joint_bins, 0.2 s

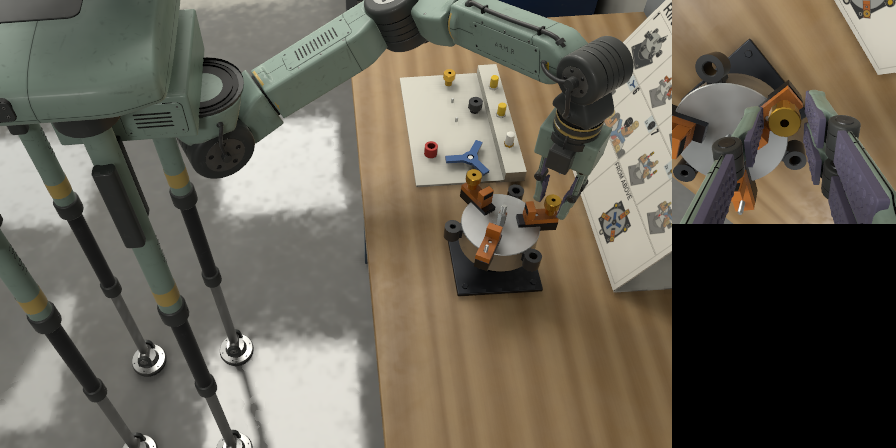R joints -24 111 79 79 -109 -104 70, 753 -171 160, 0 0 -100, 77 -63 0, 31. Torso joints 607. Base. Camera 409 -854 1009, 1 61 -79, 100 -6 -4

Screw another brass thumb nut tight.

127 135 136 128 120 134 45 67 127 128 128 128
